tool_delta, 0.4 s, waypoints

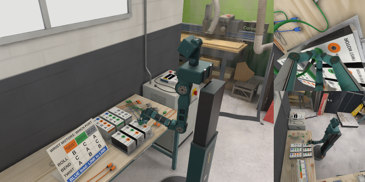R 19 1142 1504, -32 90 29, -24 22 -95, 11, tips 0 -18 152, -3 -2 148, -17 10 152. Base. Camera 1252, -1 48 88, 100 2 0

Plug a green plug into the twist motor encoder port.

R501500508500501500499t500522488i482490485m527483482 B500500500
